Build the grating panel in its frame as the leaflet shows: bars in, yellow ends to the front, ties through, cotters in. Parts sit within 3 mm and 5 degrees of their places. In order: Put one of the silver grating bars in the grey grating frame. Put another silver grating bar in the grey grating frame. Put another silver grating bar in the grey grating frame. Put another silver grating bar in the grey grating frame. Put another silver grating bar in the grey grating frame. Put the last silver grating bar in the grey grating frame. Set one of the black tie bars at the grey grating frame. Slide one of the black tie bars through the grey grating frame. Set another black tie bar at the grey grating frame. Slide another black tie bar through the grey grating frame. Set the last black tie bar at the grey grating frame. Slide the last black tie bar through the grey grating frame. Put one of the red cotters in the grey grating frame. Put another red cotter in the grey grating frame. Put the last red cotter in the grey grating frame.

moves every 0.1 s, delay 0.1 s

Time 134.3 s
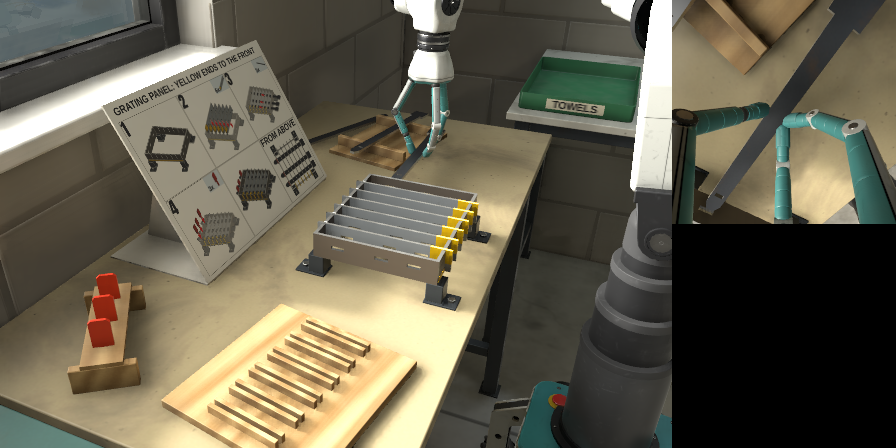C530 R542629540498600495594500467011t500477699i501503698m492503697e606543606

hold
R499498496501501500500
hold
hold
hold
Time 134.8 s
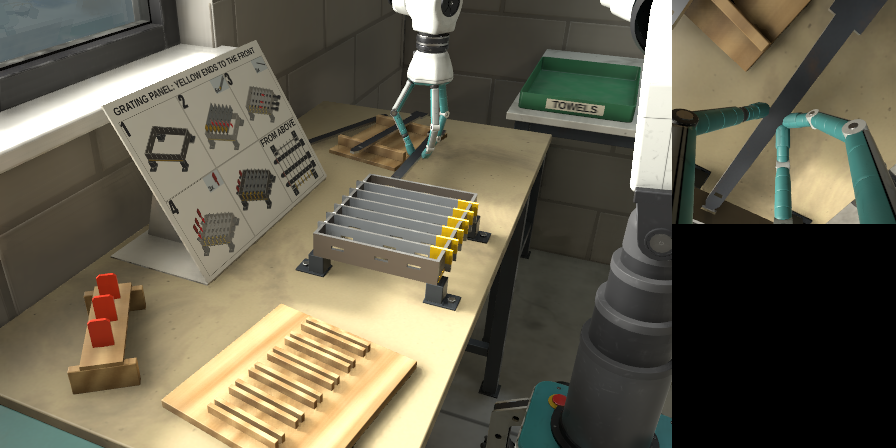C530 R542629539498600496594500466011t500477699i501503698m492503697e605542605

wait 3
R500498498
R500498497t500526491m510488495
R500498495
R500499495
R499499494
R498498494
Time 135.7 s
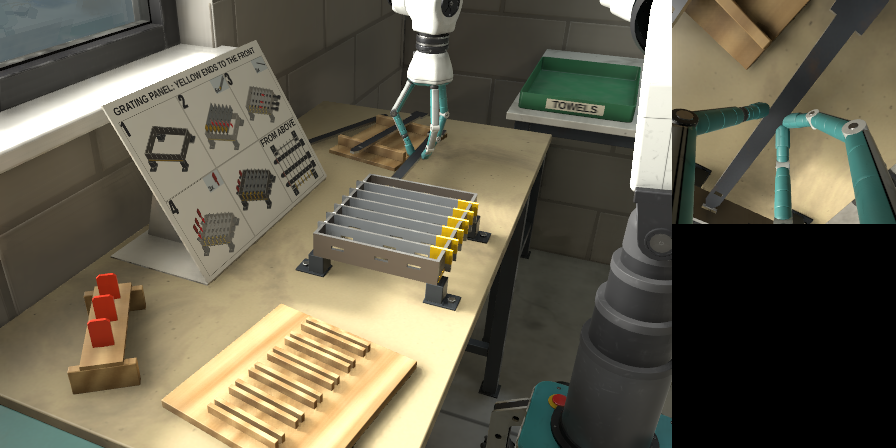C530 R542629538498600496594500466011t500477699i501503698m492503697e604542605

R498498494
R498498494
R501498499
hold
hold
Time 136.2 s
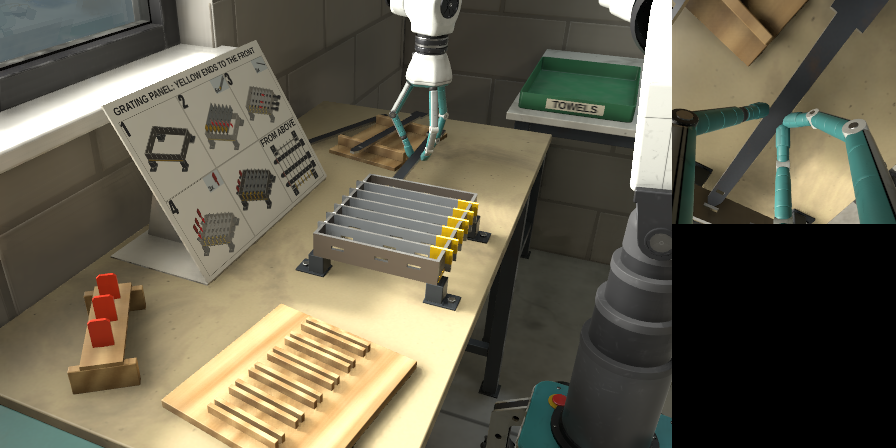C530 R541629537498600496594500466011t500477699i501503699m492503697e602542604

hold
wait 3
R501498499500499500500
R501498500
hold
R501498501499500500500
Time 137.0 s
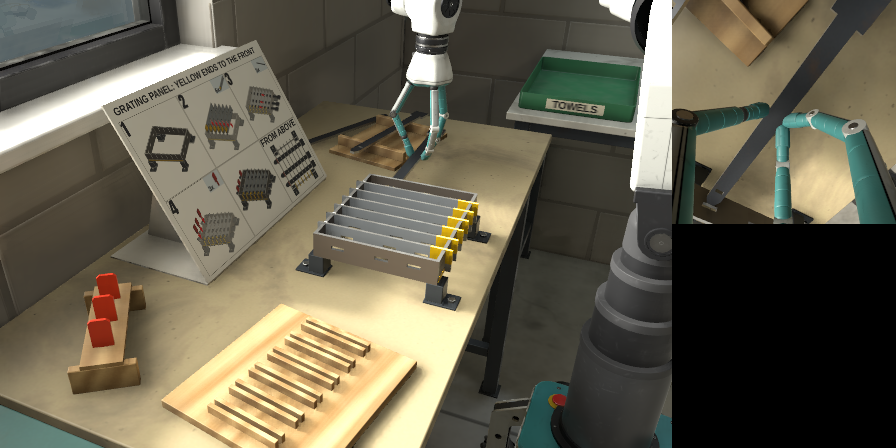C530 R541629537498600496594500467011t500477699i501503698m492503697e603542605

Rt500527491i489478491m509487495
R501498500499500500500
R501497499499499501500
R500498499
R500498499499500501500
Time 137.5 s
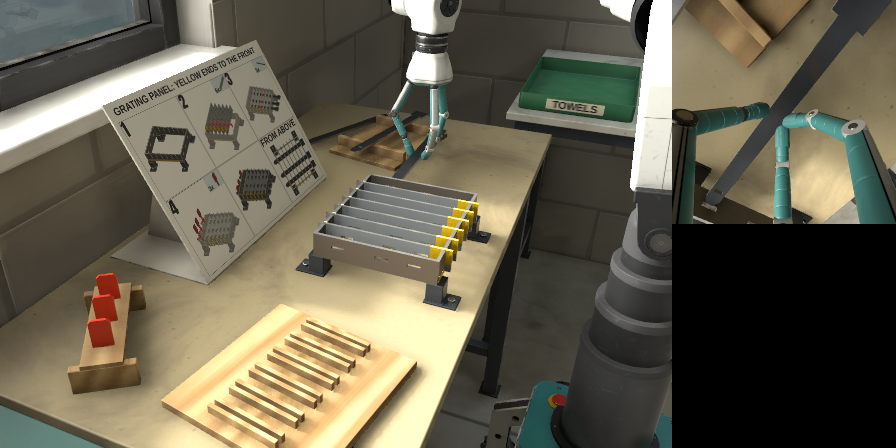C530 R542629538498600494595500467011t500477699i501503699m491503698e605543606

R500499499499500500500
R500498499499500500500
hold
hold
hold
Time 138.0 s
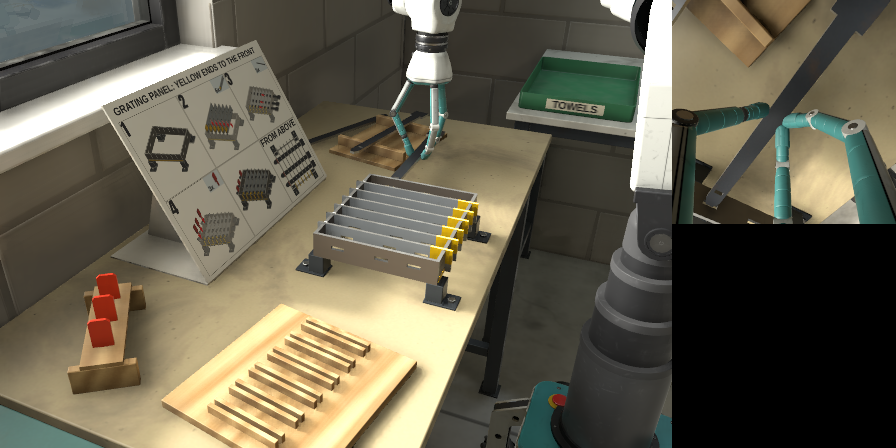C530 R541629538498600493595500467011t500477699i501503699m491503698e606543606

hold
hold
hold
hold
R501499498
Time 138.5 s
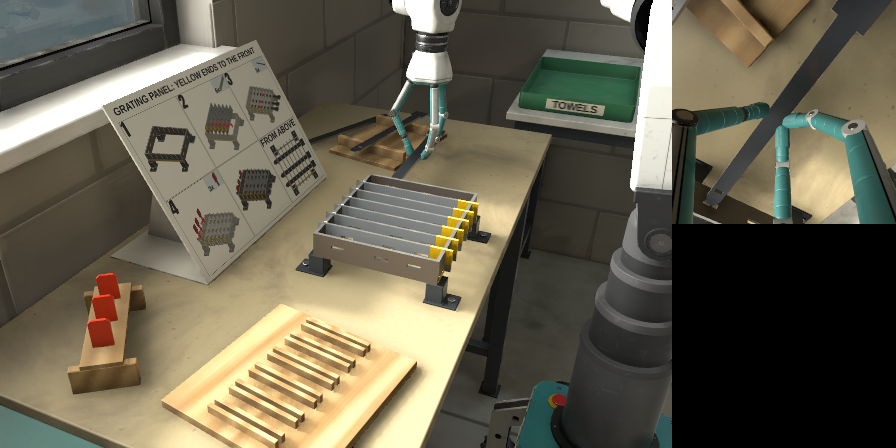C530 R541629538498600493595500467011t500477699i501503699m491503698e606543606

hold
hold
hold
hold
hold
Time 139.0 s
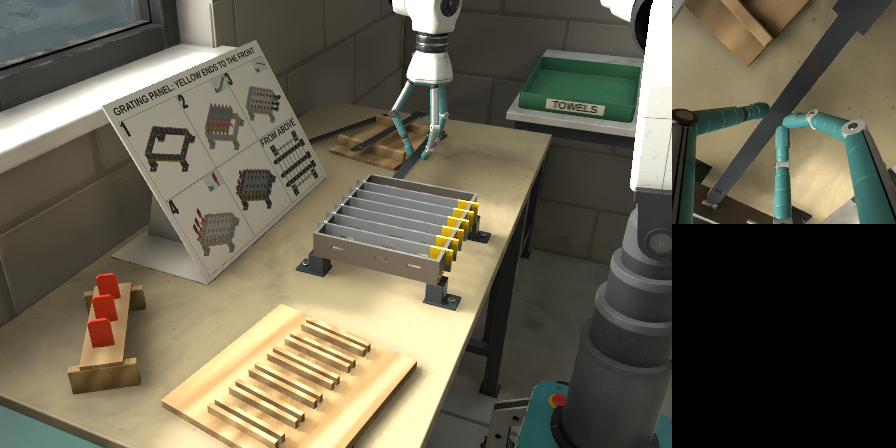C530 R542629538498600493595500467011t500477699i501503699m491503698e606543606

R500497498500500501500t500527490i490478491m510486494
hold
R499497497
hold
R499498496
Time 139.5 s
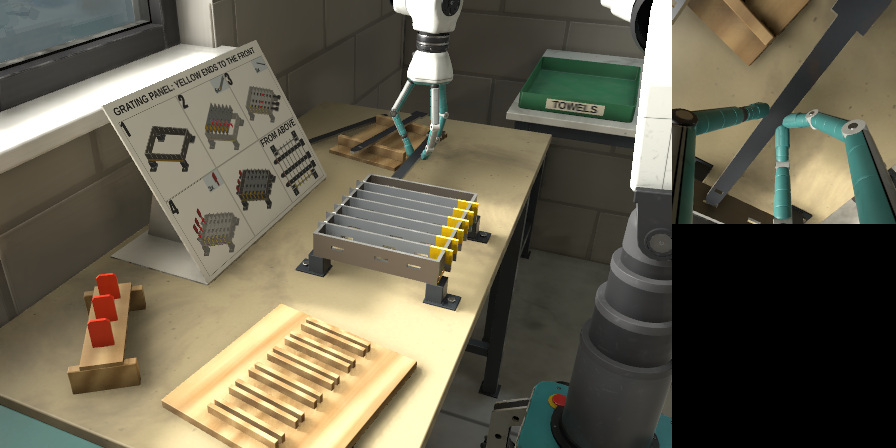C530 R541629537497600493595500468011t500477699i501503699m491503698e606543606

hold
R500498496
hold
R499498496
hold
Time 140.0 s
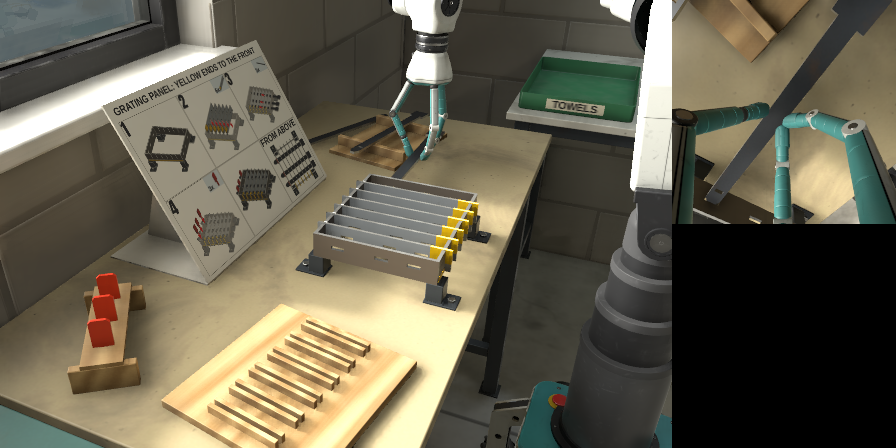C530 R541629536497600493595500467011t500477699i501503699m491503698e604543605

R499498496
hold
R500498496
R499498496
R499498496
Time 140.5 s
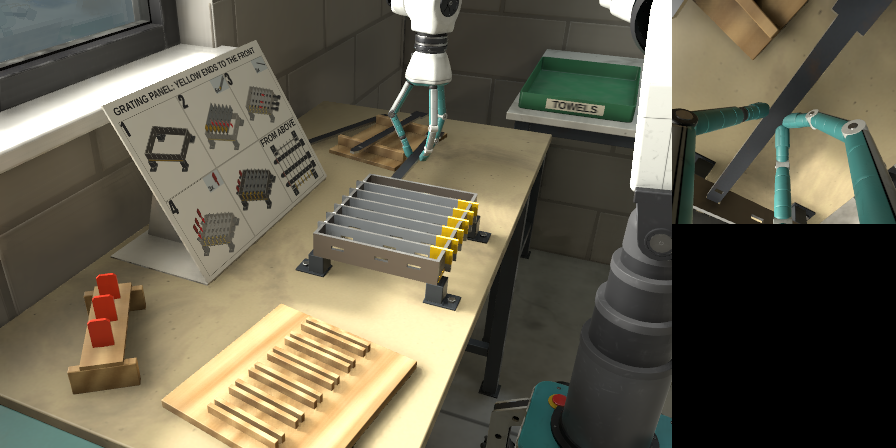C530 R540629535497600493595500467011t500477699i501503699m491503698e604543605

hold
R500498497
hold
hold
hold
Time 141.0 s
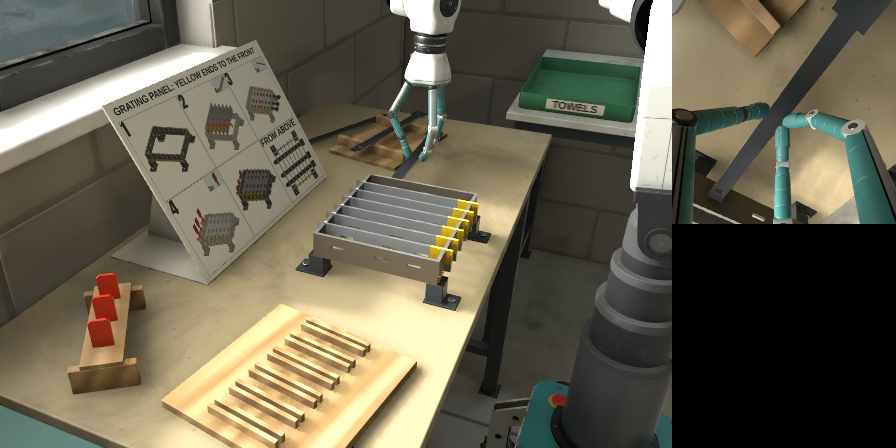C530 R540629534497600493595500467011t500477699i501503699m492503698e603543605

Ri491479492
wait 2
R500498497
R500498496
R499498495
R499498495
R498498495
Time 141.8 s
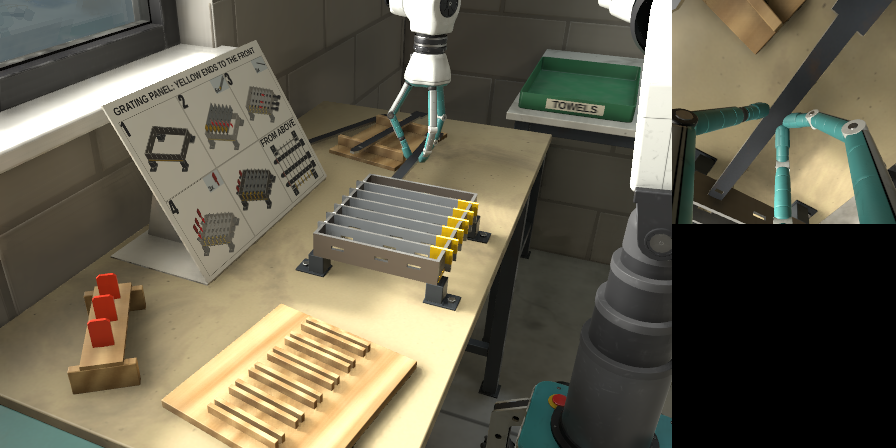C530 R540629534497600493595500468011t500477699i501504699m492503698e602543604

R498499494
R498499493
R498499492
R498498493
R498498493
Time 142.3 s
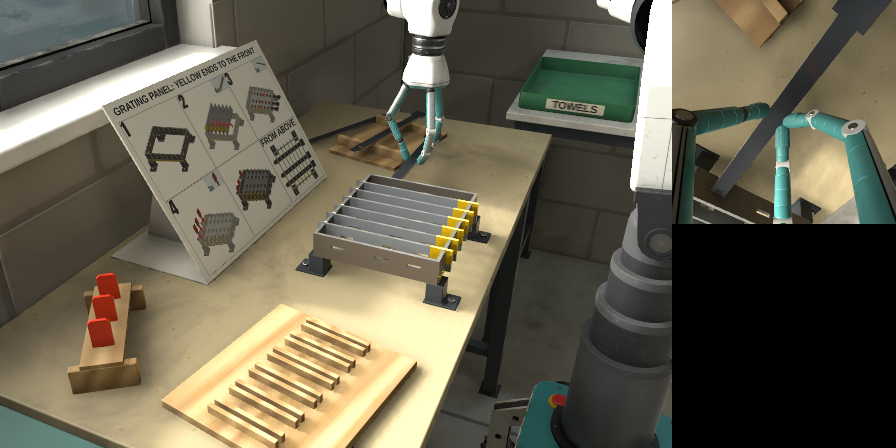C530 R539629531497600493595500467011t500477699i501504699m492503698e600543603

R498498493
R498498493
R498498493
R498498493
R498498493
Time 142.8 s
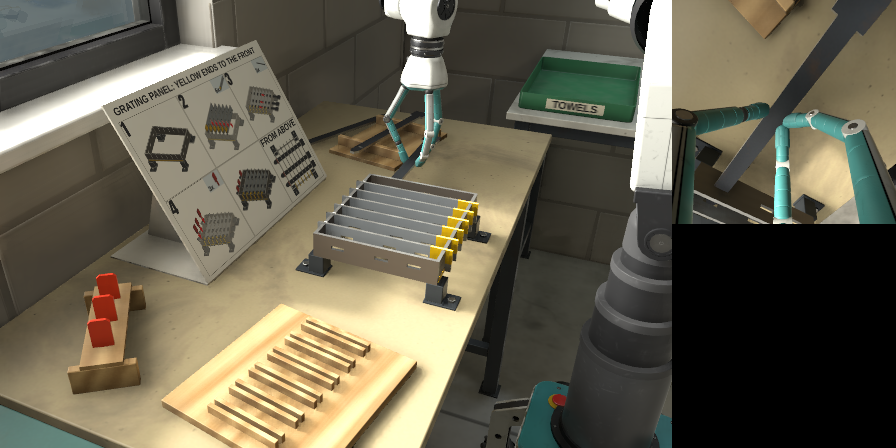C530 R538629529497600493595500467011t500477699i501504699m492503698e597543602

R498498493
R498498493
R498499493
R497499493
R497499493
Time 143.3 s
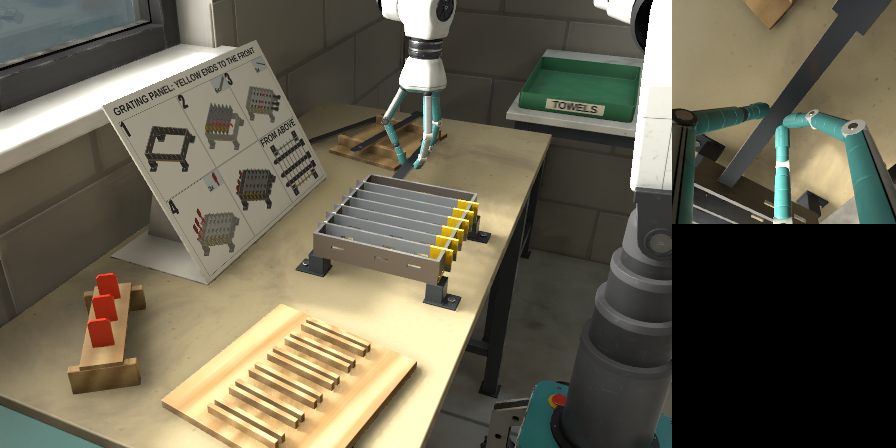C530 R537629526497600493595500468011t500477699i501504699m492503698e595543601

R497498494
R498498494
R498498493
R498499492
R498499493
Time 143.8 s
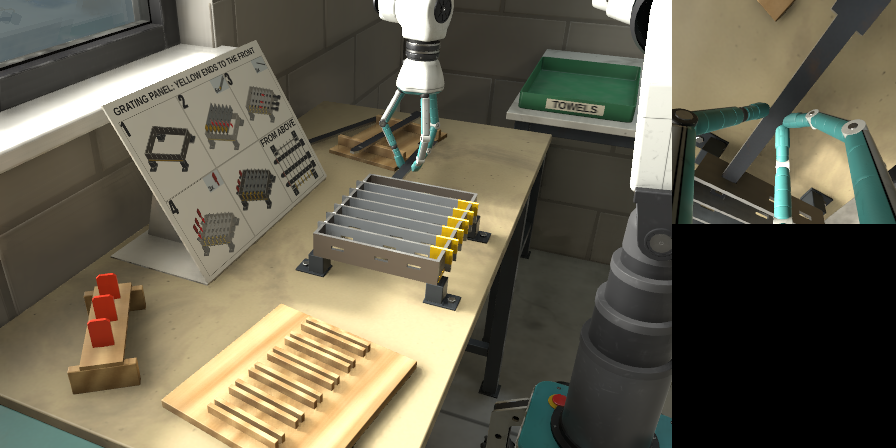C530 R535629523497600493595500467011t500477699i501504699m492503698e591544599

R498498494
R499498494
R499498492
R498498492m510485493
R497498492
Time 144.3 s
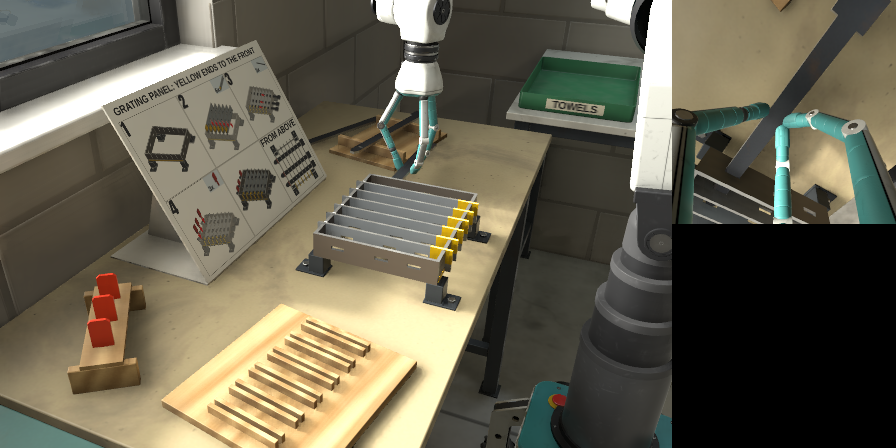C530 R534629521497600493595500467011t500477699i501504699m492503698e590544598

R497498493e496498498
R498498493
R498498493
R498498493
R498498493
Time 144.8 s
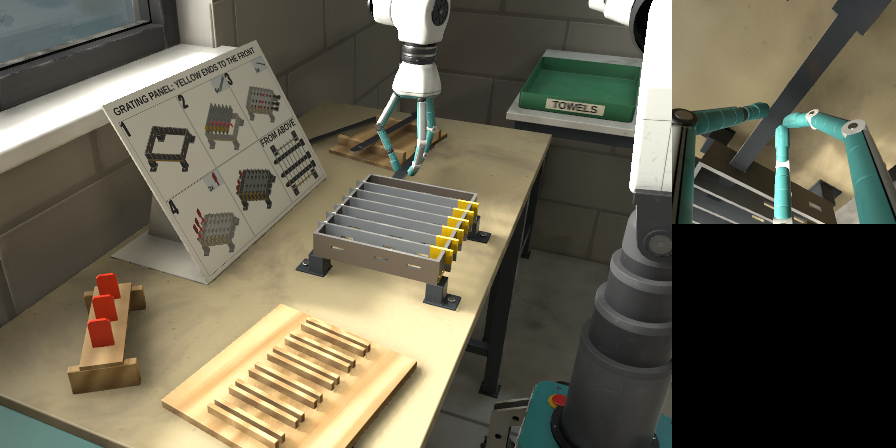C530 R533629518497600493595500468011t500477699i501503699m492503697e586543596

R498498493
R498498494
R499499494
R499499493
R498499493
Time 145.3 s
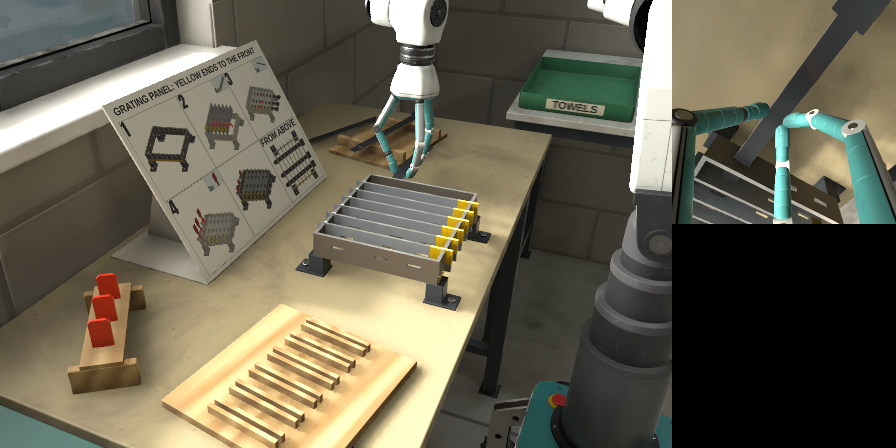C530 R532629516497600493595500467011t500477699i501503699m492503697e585543595

R497498493
R497498493
R498498492
R498499492
R498499493
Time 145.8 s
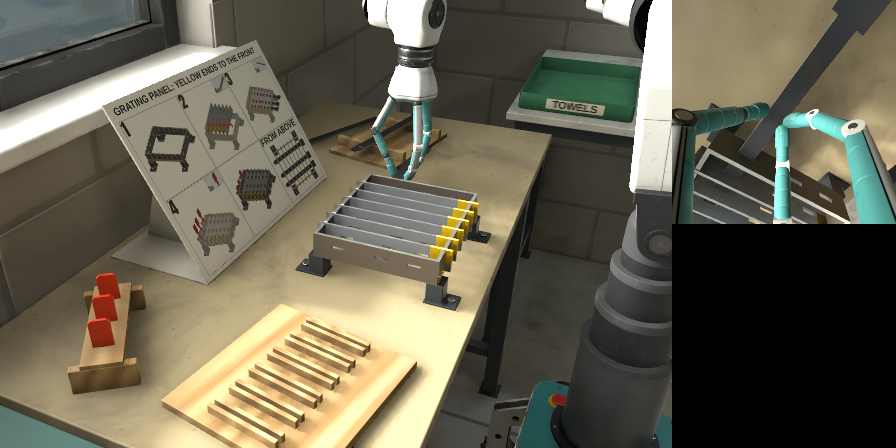C530 R531629514497600493595500467011t500477699i501503699m492503697e582543593

R498499493
R498499493
R498499493
R498499493
R498499494
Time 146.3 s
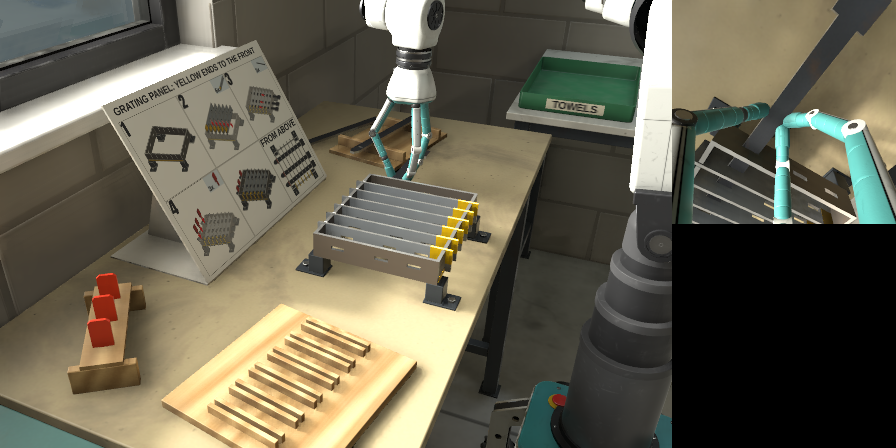C530 R530629511497600493595501467011t500477699i501503699m492503697e580543592

R498499494
R498499494
R499498495
R500498496
hold
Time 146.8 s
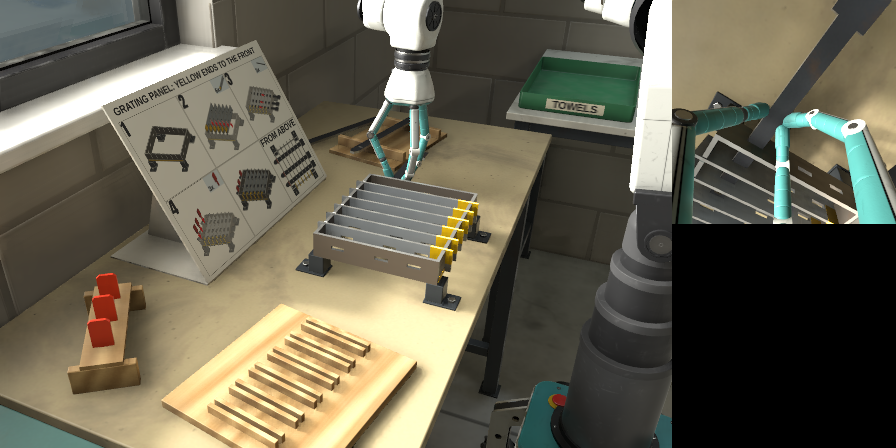C530 R529629509497600493595501467011t500477699i501503699m492503697e578543590

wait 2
R501499502t500514496i494491496m505492497
R501500506t500501500i499500500m500500501
R501500507t500499500i501500500m499500500
R501499504t500498500i502500500m499500500
R501495503t500498500i503500500m499500499
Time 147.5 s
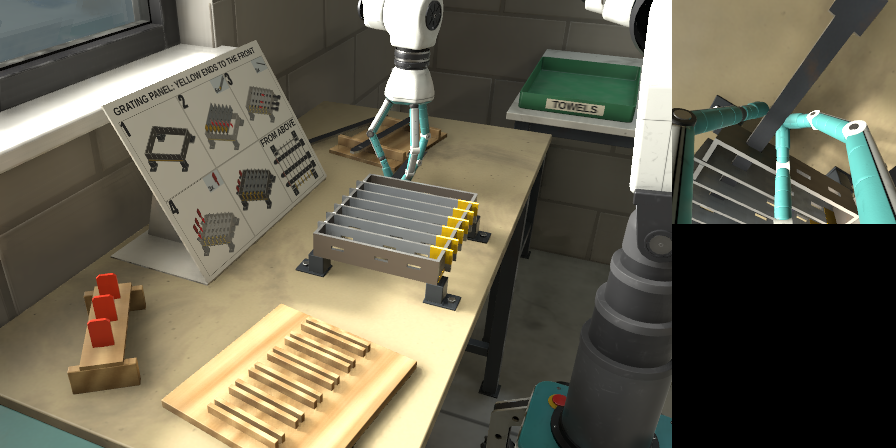C530 R529629511497600492595500467016t500474699i501506699m489505698e579543591

R501489503t500501500i501499500m501499499
R503481507499499500500t500497500i504500500m498501499
R505477511498498501500t500502499i501498499m500499499e519490512
R509480520495494503500t500503500i503500500m498501501
R512487528492490505500t500501501i510503501m497503502
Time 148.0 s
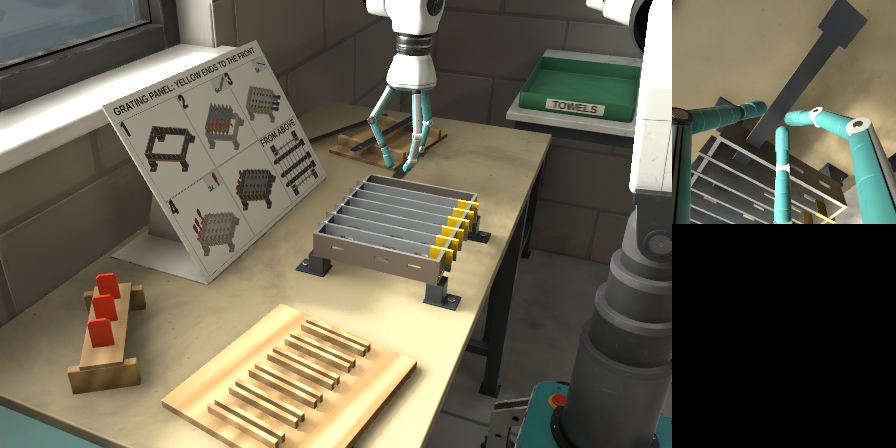C530 R530623514496600491595501469017t500474698i504505699m488505697e583541594

R515493534489488507500t500504501
R517497537488487508500t500506500i504501500m501501501
R516499537488486509500t500511500i499499500m503499501
R515500538488486510500t500503499i493496498m506497498
R515500538488486511500t500500501i498499500m502499500
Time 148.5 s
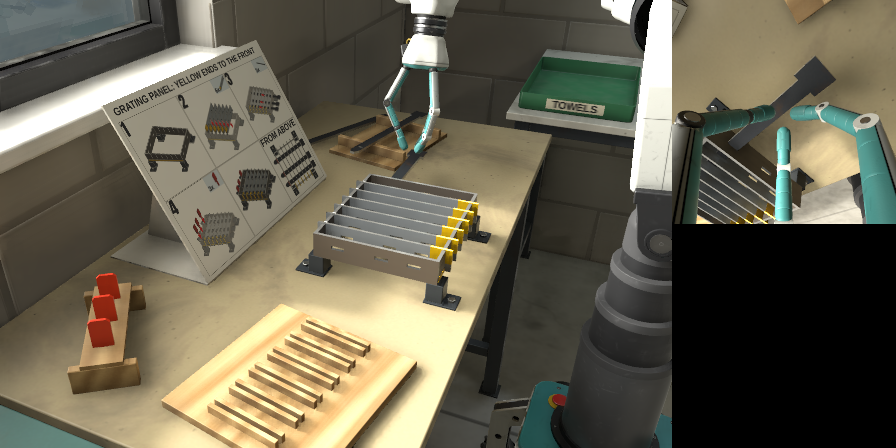C530 R537620529489596473599508487016t500484699i512507699m488507700e608546607

R516500538489487511500t500504500i496498500m504498500
R515504536490487511500t500504500m502499501e562513506
R513509532491489511500t500505500i496498500m504498500
R509515522493492508500t500504500i496498500m504498500
R506520512t500504500i496498500m504498500
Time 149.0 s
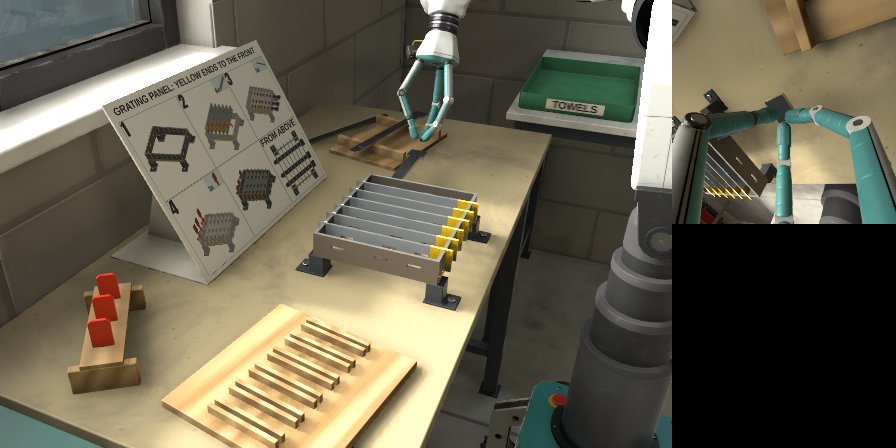C530 R543621544481587455597524503005t500488699i506504699m493504699e636553612

R502519503t500505500i497498500m504498500
R500515500t500505500
R501509498t500505500
Rt500503499i495497498m505497498
Rt500509496i486492494m514492494
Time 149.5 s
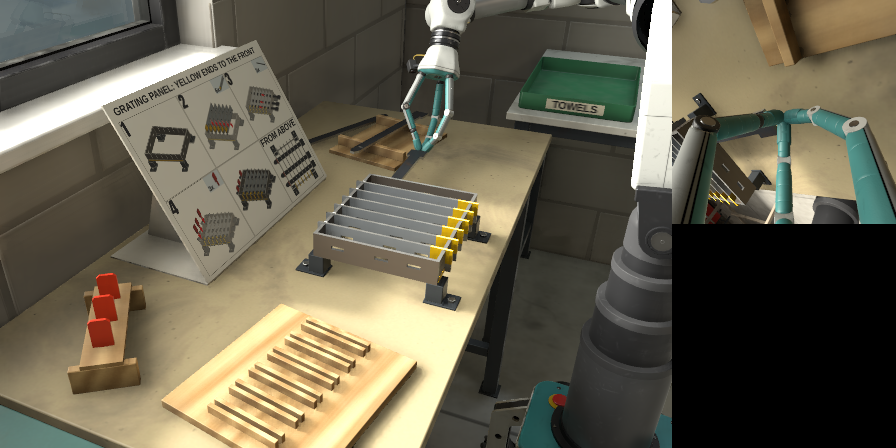C530 R544628546480585452597526505000t500494700i505503700m495503700e640557612

R500499499t500516493i477487489m523487489
Rt500521491i472484485m528484485
hold
R499499496t500520491
R498499493
R497499492
R497498492
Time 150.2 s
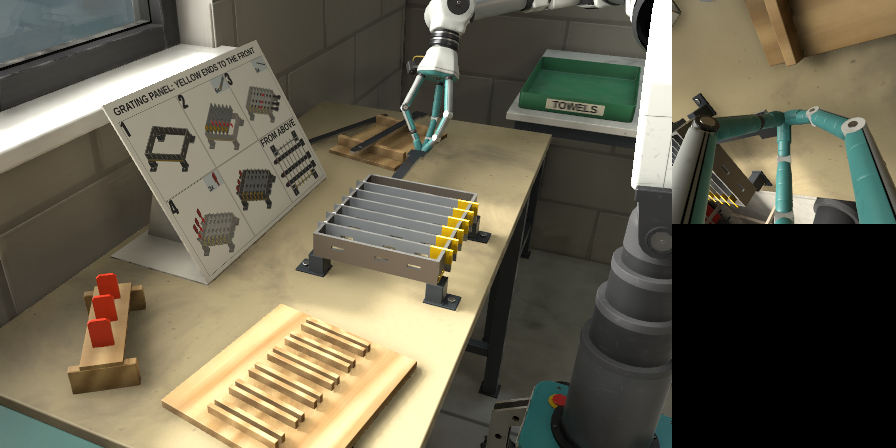C530 R543628545480586452597526505000t500496698i504502700m496502700e639557612

R497498492
R497498492
R497498492
R498498492
R498498492
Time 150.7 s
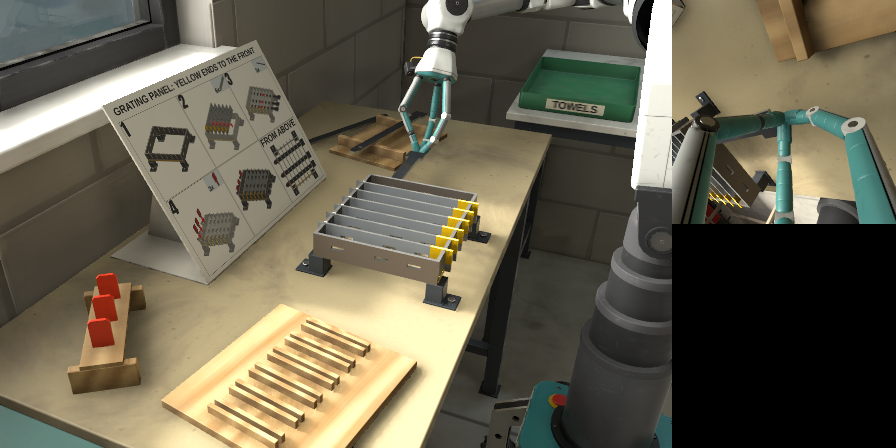C530 R541628542480586452597526505000t500496698i504502700m496503700e637557612

R497498492
R496498492
R496498491
R497498491
R498498492
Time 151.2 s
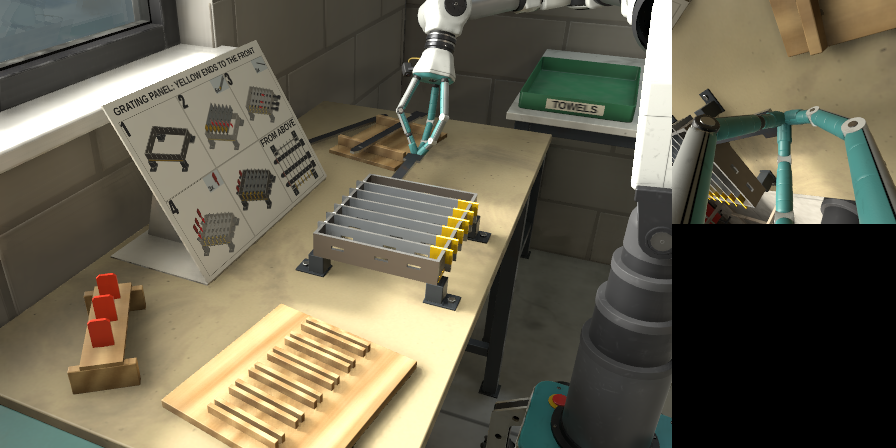C530 R540628539480586452597526505000t500496698i504502700m497503700e634557612

R498499493t500519492
R498499493
R498499492
R498499492
R498499492
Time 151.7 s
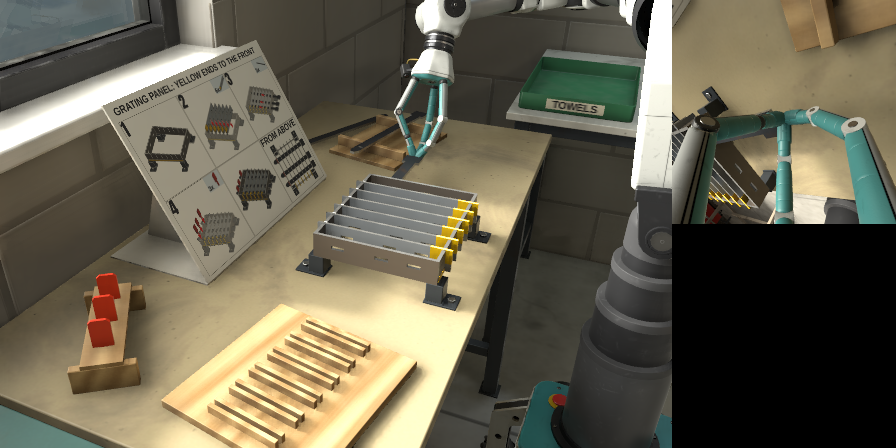C530 R539628536480586452597526505000t500496698i504502700m496503700e632558611

R497499492500500501500
R497499492
R497499492
R497499492e495498500
R497499492
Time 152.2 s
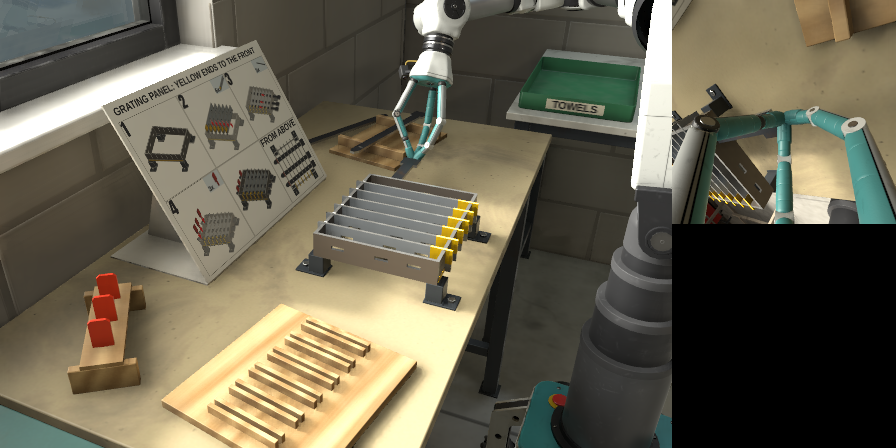C530 R538628533479585452596526505000t500496698i504502700m496503700e630558611

R497499492
R498499492
R498499492
R497499492
R497499492
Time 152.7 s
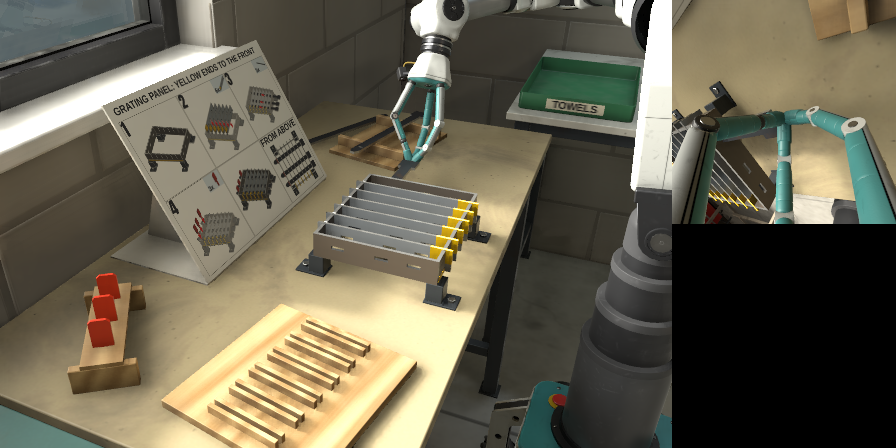C530 R536628530479585452596526505000t500496698i504502700m496503700e627557611

R497499492
R498499492
R498499492
R497499492
R497499492
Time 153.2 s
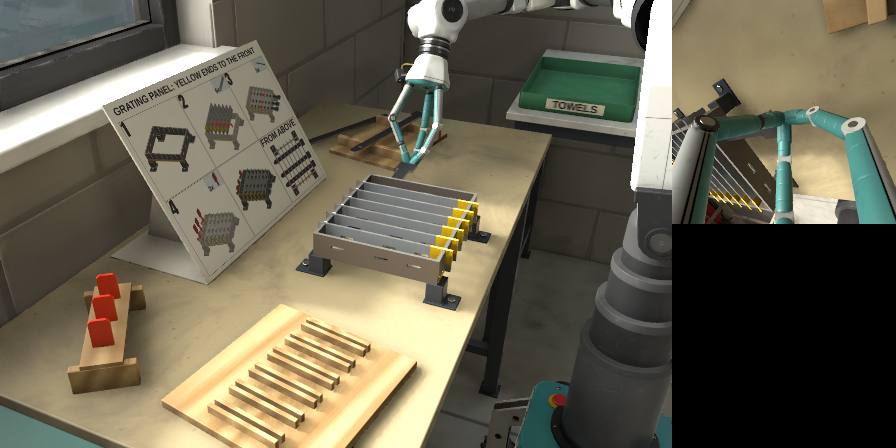C530 R535628528479585452596526505000t500496698i504502700m496503700e624557611

R497499492
R498499492
R498499492
R498499492
R497499492
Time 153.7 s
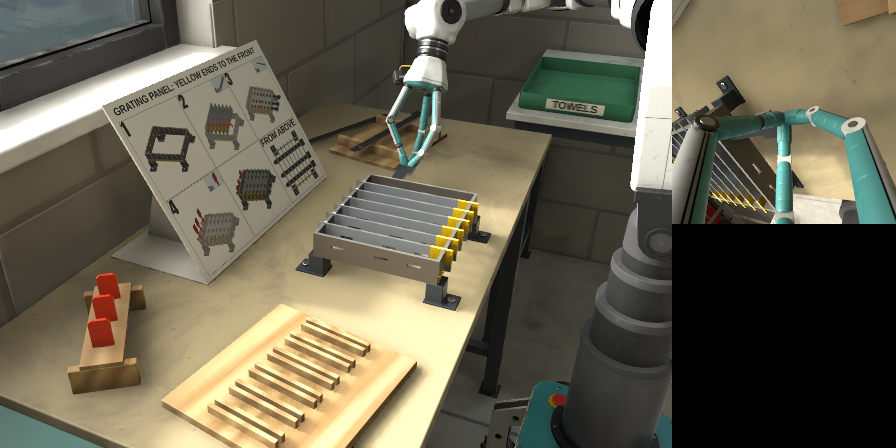C530 R534628525479585452596526505000t500496698i504502700m496503700e622558610

R497500492
R497500492
R498499492
R498499492
R498498492
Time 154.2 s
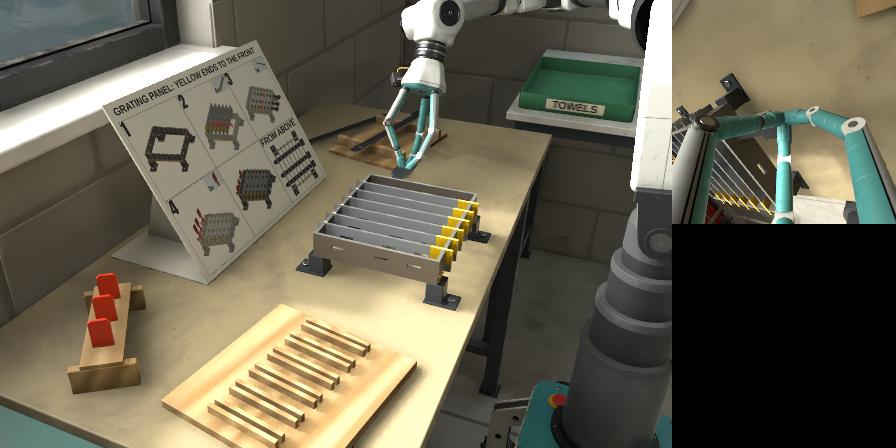C530 R533628522479585452596526505000t500496698i504502700m496503700e619558610

R497498491
R497499492
R497499492
R498500493
R498500492
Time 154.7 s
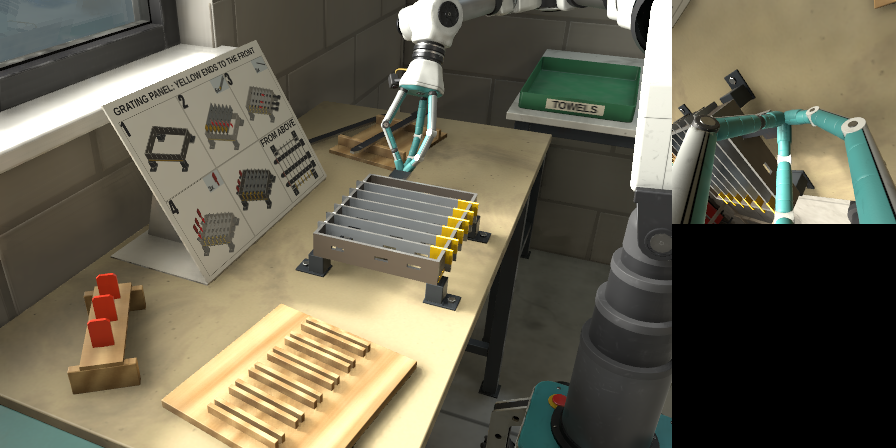C530 R531628519479585452596526505000t500496698i504502700m496503700e616558609

R498500491
R497500491
R497500491
R497499492
R497499492
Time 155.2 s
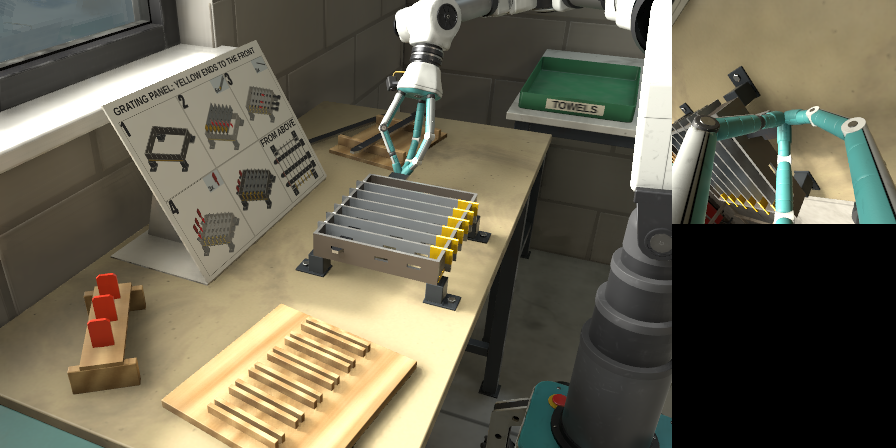C530 R530628516479585452596526505000t500496698i504502700m496503700e613558608

R497498492
R497499492e495497499
R498498492
R498499492
R498498492
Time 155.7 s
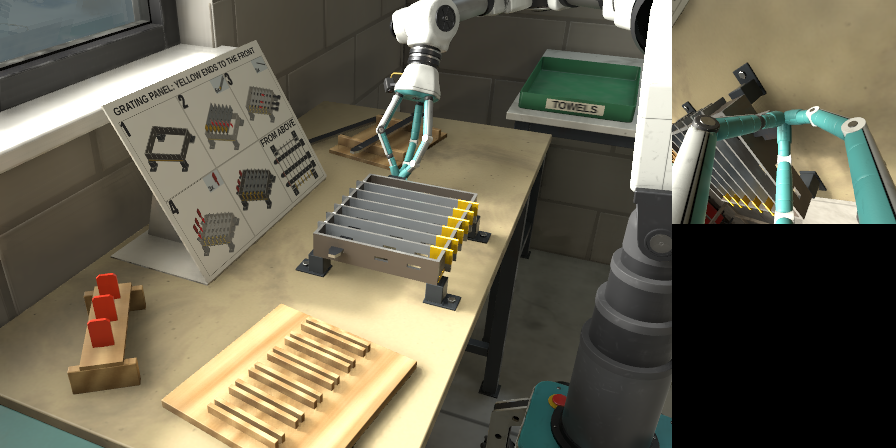C530 R529628513479585452596526505000t500496698i504502700m496503700e610557607

R499499494
R499499495
R499499496
R499499496
R499499496
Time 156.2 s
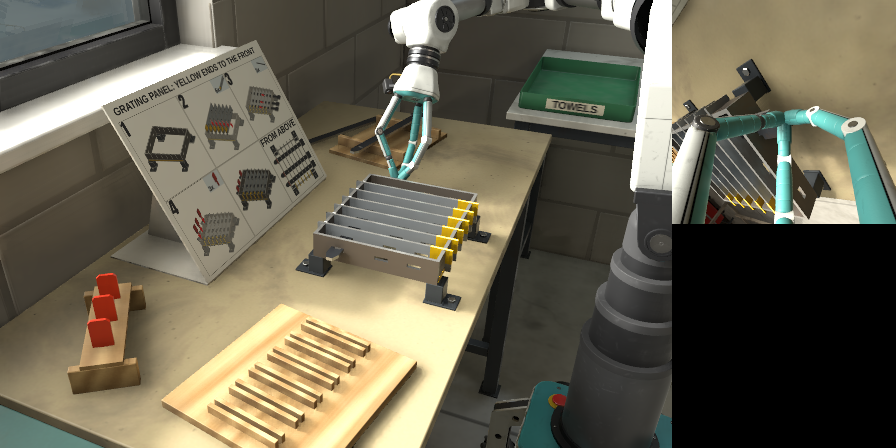C530 R528628511479585452596526505000t500496698i504502700m496503700e607557607

R499499496
R499499496
R499499496
R499499496
R499499495
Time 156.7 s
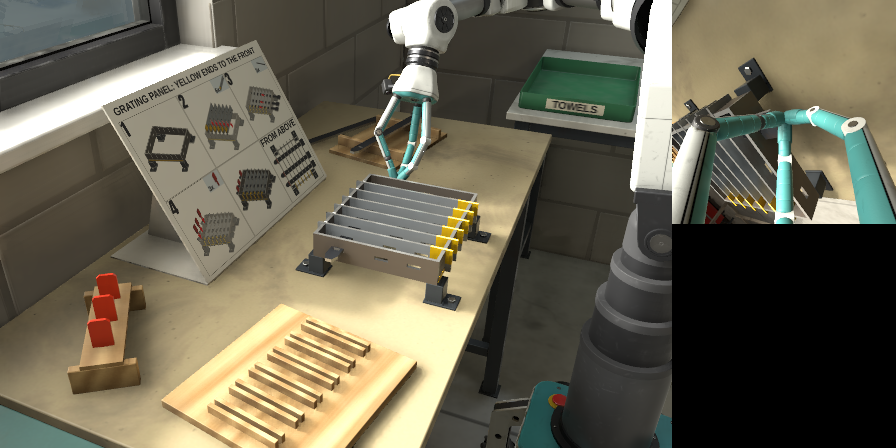C530 R528628510479585452596526505000t500496698i504502700m497503700e606557606

R499499495
R499499494
R500499498
hold
hold
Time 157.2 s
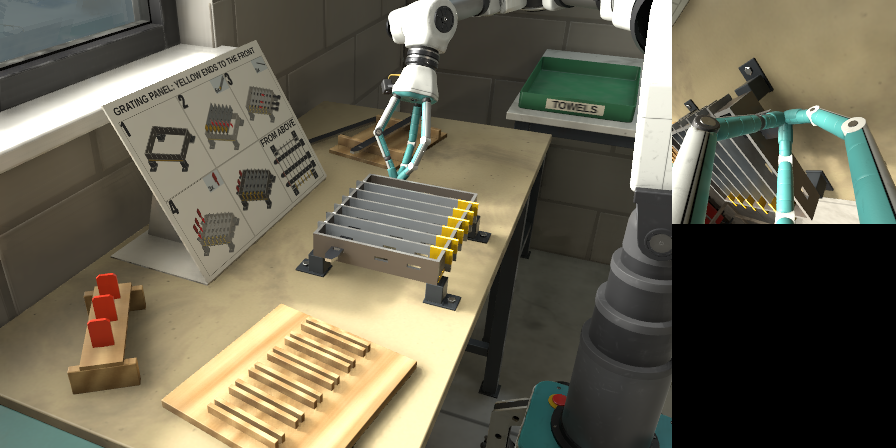C530 R528628510479585452596526505000t500496698i504502700m497503700e606557606

hold
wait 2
R503495503501501499500t500516494i476487488m522485488
R506490510501502498500t500515494i477487489m521486489
R508485520503503496500t500510496i484491492m516490492
R509482528504505495500t500503499i494497497m505496497
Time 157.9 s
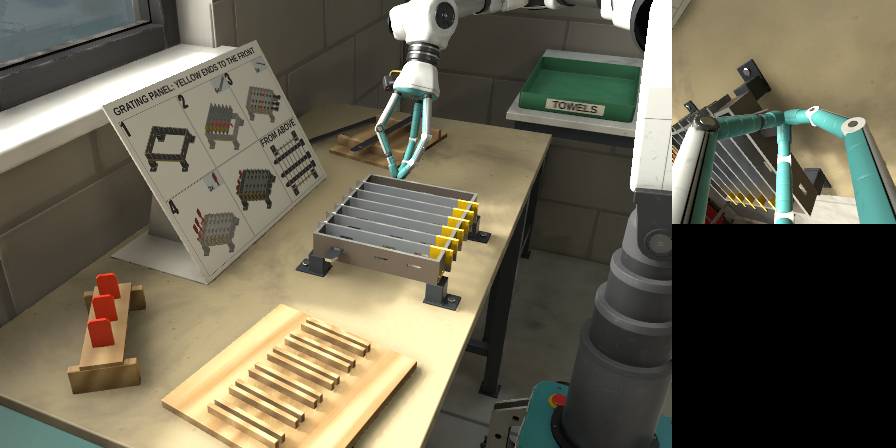C530 R529626512480586453597525504000t500496699i504502700m496503700e607556607

R507483537505509492500t500493501i505503500m494503500
R505485544507512490500t500497501i503502500m497501500
R503487548508514489500t500493501i507504500m493504500
R501488548509515489500t500498500i503502500m497502500
R500489549509516490500t500493500i506504500m494504500e507484501
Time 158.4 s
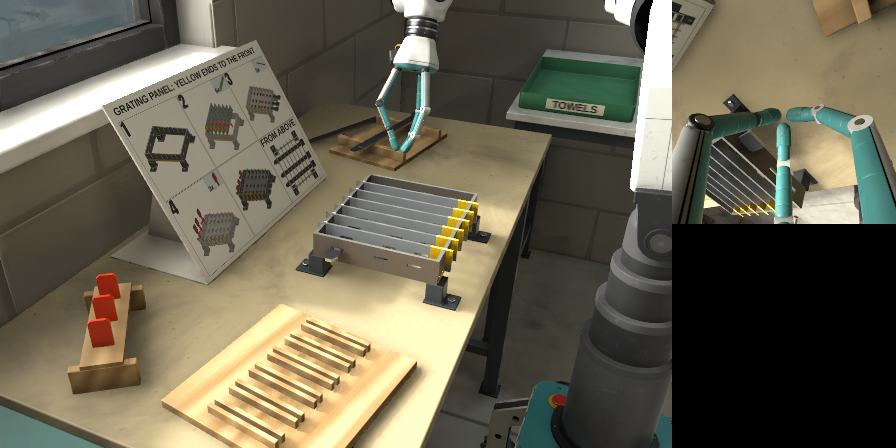C530 R531620531485592464599513490010t500488700i510506700m490506700e614551609

R499490550510516490500t500498500i501501500m498501500
R499490550510516491500t500494500i505503500m494503500
R501491549510516491500t500498500i502501500m498501500
R501491549510516492500t500493500i506504500m494504500
R501492549511516493500t500498500i502501500m499501500
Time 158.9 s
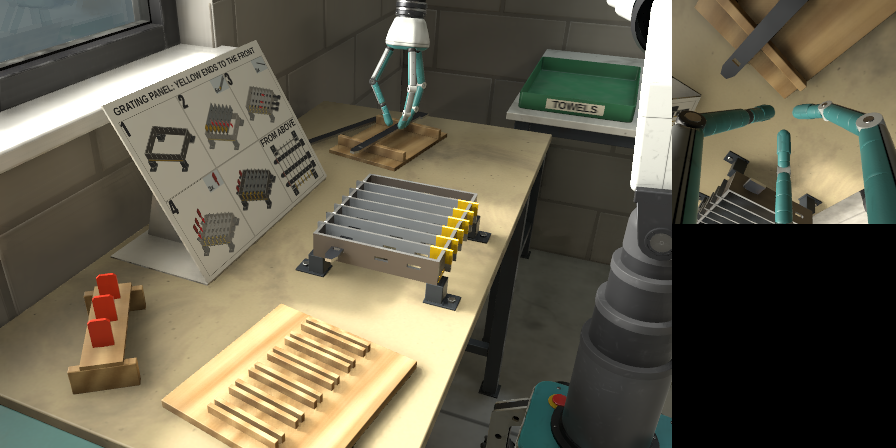C530 R530617555492598480594502467023t500482700i515509700m484509700e616544609

R502497549510515494500t500494500i506503500m495503500
R503501548509514495500t500498500i502501500m498501500e503493500
R503504544508512496500t500496500i504502500m496502500
R503504537507509497500
R502503527505507498500
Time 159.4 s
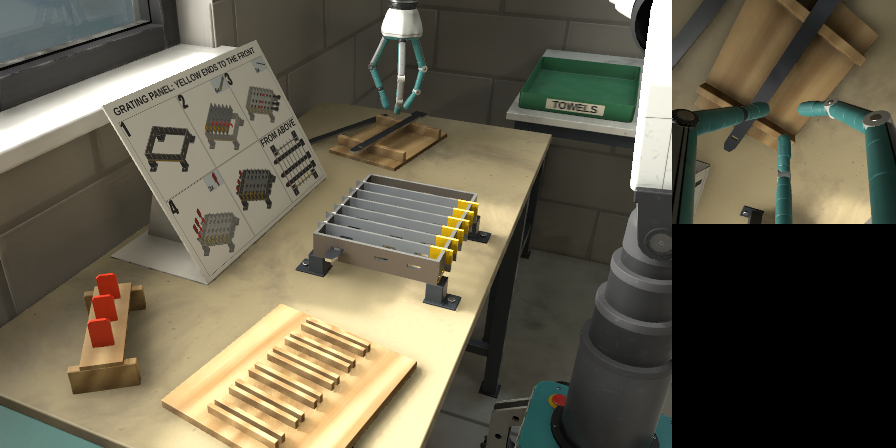C530 R530618578497600495585500448036t500475700i521512700m479512700e617541609

R502502519504505499500
R501501511
hold
hold
hold
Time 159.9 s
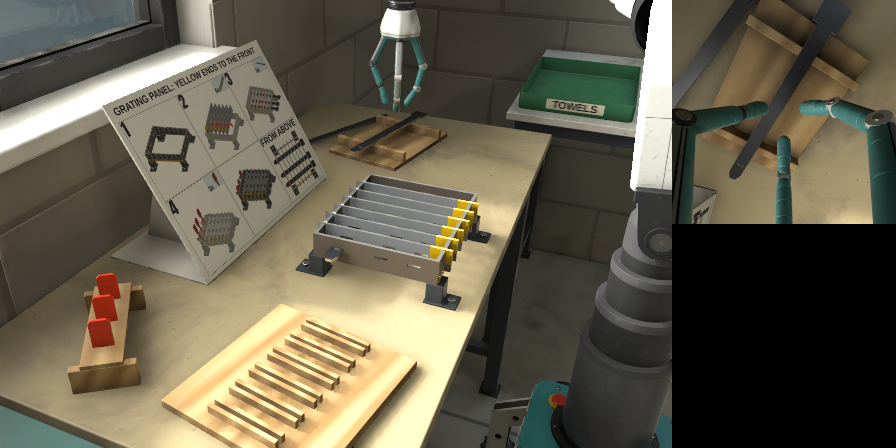C530 R530619586498600499582501443038t500474700i522513700m478513700e618541609

R500501498
R500504498
R500509499
R500512499
R499515499500501500500
R499517498i499500500
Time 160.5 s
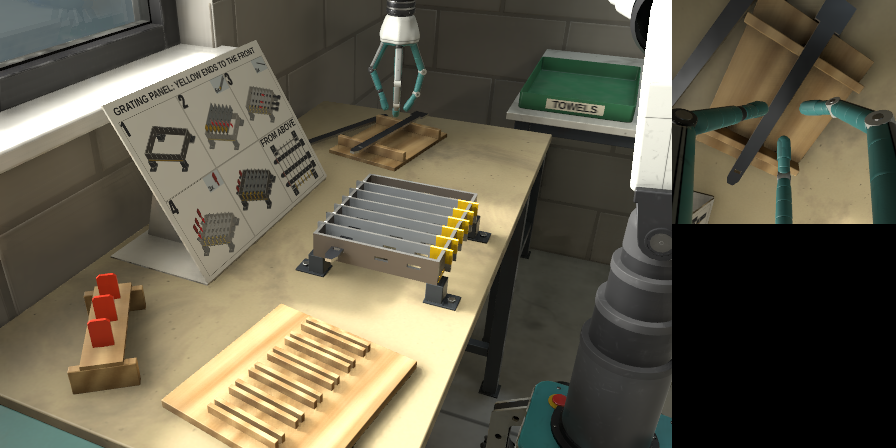C530 R530624586498600499582501443038t500474700i522513700m478513700e617543609

R500519498
R501519498
R501516498
R501514498t500501500m501499500
R500511499
